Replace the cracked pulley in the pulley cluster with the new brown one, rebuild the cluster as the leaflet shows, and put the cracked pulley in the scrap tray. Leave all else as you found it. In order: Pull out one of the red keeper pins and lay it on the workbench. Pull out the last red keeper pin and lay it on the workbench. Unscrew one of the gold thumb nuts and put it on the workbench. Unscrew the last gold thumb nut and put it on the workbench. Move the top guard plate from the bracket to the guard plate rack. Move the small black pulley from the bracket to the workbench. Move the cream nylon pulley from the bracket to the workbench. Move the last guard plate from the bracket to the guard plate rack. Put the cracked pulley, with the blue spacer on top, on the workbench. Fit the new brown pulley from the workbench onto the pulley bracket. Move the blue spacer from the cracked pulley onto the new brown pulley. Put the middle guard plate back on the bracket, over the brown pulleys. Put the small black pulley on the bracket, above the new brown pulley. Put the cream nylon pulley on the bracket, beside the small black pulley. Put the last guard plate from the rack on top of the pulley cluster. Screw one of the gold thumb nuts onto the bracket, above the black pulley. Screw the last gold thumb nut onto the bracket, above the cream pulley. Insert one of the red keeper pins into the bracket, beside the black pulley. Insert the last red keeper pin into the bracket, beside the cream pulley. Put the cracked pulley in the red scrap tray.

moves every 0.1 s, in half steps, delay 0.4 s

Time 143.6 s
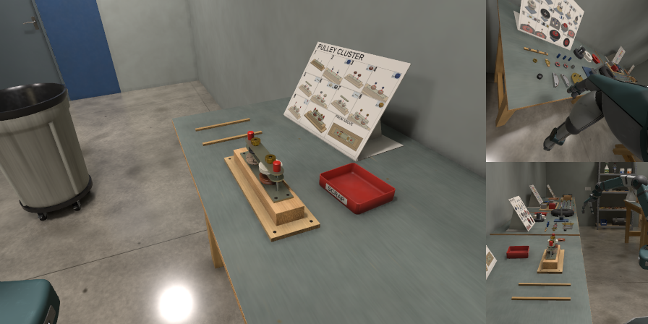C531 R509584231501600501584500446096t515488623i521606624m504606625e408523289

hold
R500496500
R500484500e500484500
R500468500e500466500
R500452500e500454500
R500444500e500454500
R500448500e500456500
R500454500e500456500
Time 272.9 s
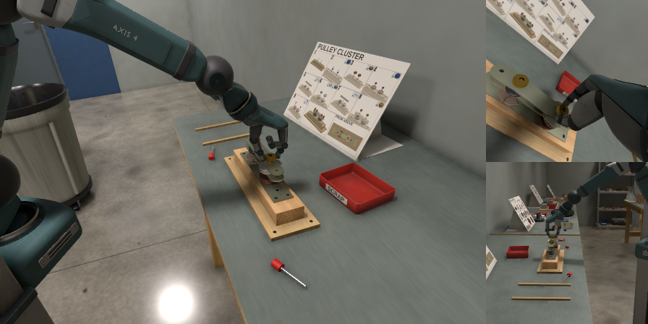C531 R509591413500600500597500525010t515530624i516565625m507544571e407497382

Rt500496500i501504500
Rt500495500i501505500
Ri500503500
Rt502498500i498502500
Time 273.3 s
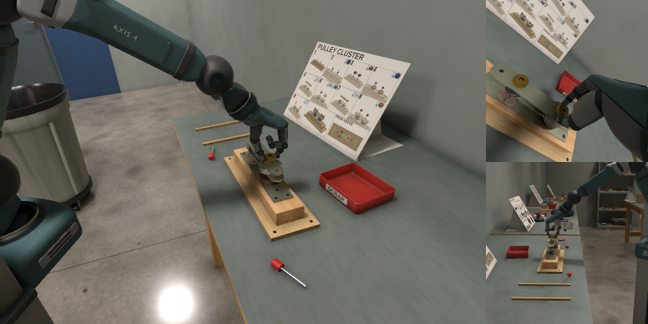C531 R509591413500600500597500525010t513530624i517565626m507544571e407497382

Rt503499500i496501500
Rt504500500
Rt502503499i498497499
Rt501507499i500492499
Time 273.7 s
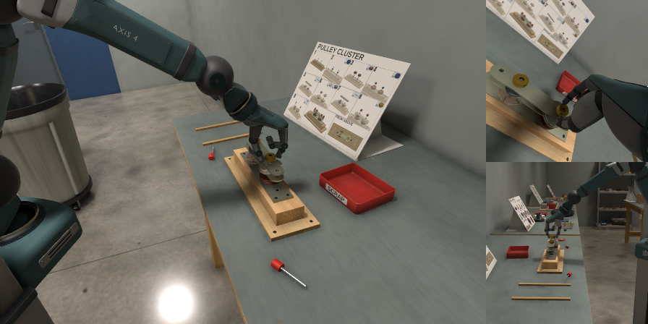C531 R509592413500600500597500525017t513525624i518570626m507544571e407497382

Rt500512498i501488498
Rt498511498i502488498
hold
hold
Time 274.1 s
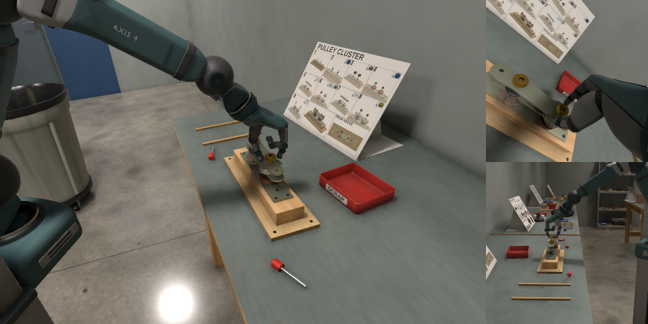C531 R509591413500600500597500525015t517526624i514569625m507544571e407497382

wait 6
Rt500509498i501491498
Rt501505499i501495499
Rt500498500i500502500
Rt500495500i500505500
hold
hold
Rt499499500
hold
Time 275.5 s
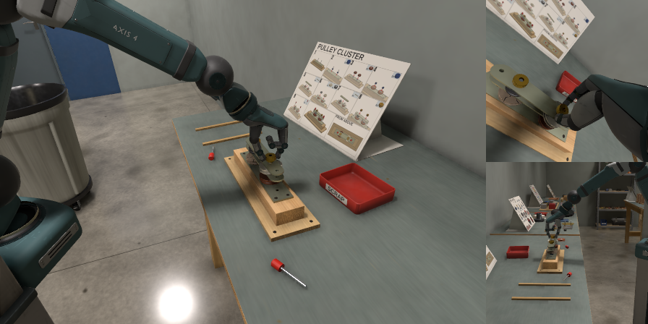C531 R509591413500600500597500525011t516529624i515566626m507544571e407497382

Rt500500501
Ri500499500m500500502
Rt500499500m499499503
Rm499499503
R500498500m500500502
R500496500
R501494502
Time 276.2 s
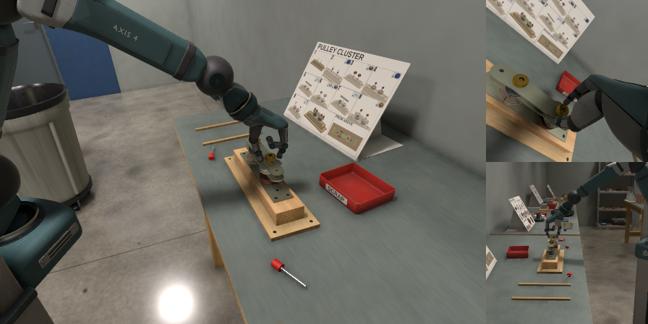C531 R509591413500600500597500525017t515525625i515570626m507544572e407497382

hold
hold
Rt500501500i500498500
Rt500504500i500495500
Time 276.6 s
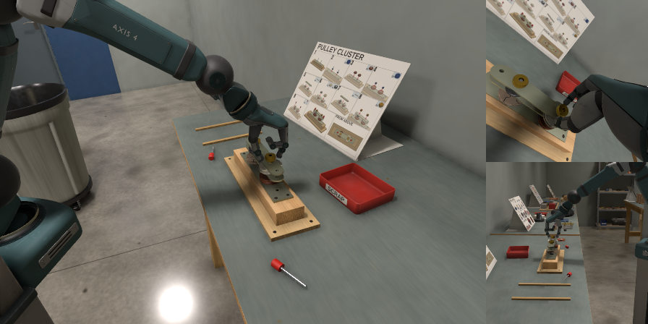C531 R509591413500600500597500525018t515524624i515570626m507543574e407497382

Ri500494500
Rt500504500i500494500
Rt500504500i500499499
Rt500499500i500497499
Rt500503499i501493498m500500499
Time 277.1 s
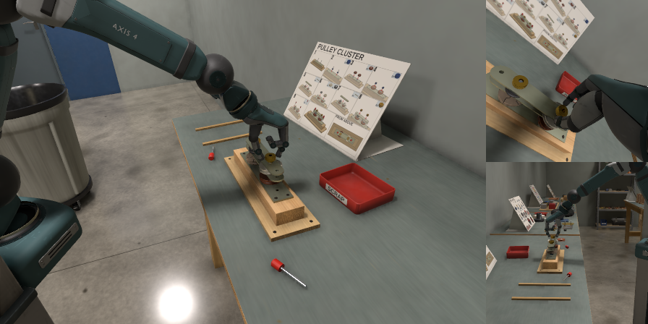C531 R509591413500600500597500525014t515526624i515567626m507544574e407497382

Rt500507498i501490498m500500497
R499500498
Rm500500497
Rm500500497
Rm500500497
Rm500500497
hold
Rm500500497
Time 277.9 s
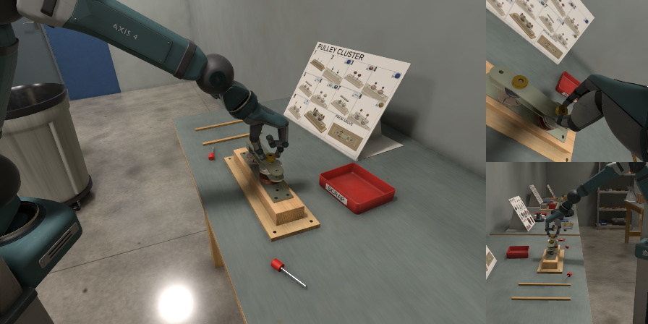C531 R509591413500600500597500525011t515528624i515564626m507544571e407497382

hold
Rm500500497
hold
Rm500501498
hold
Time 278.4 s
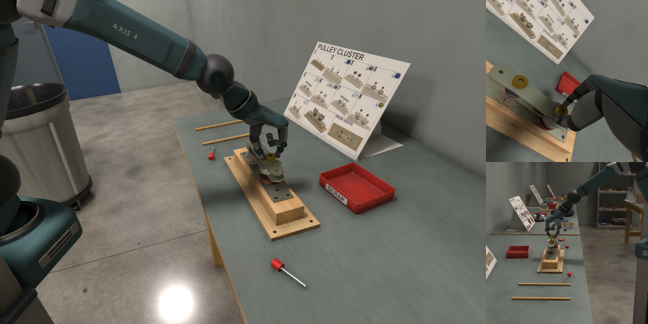C531 R509591413500600500597500525011t515528624i515564626m507544567e407497382

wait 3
Ri501493498m500500501
Rt500498500i500502500m500500502
Rt500495500i500505500m500500503
hold
R500500500m500500502
Rm500500502
hold
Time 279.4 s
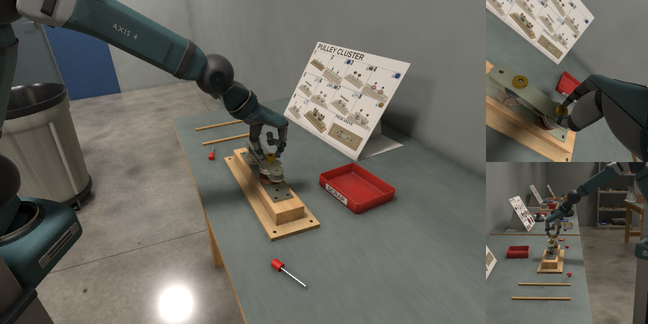C531 R509591413500600500597500525013t515528624i515566626m507545565e407497382

Rt500503500i500497500m500500502
Rt501508499i501492499
Rt501512498i501488498
Rt498511498i501488498m500500501
Ri502490498
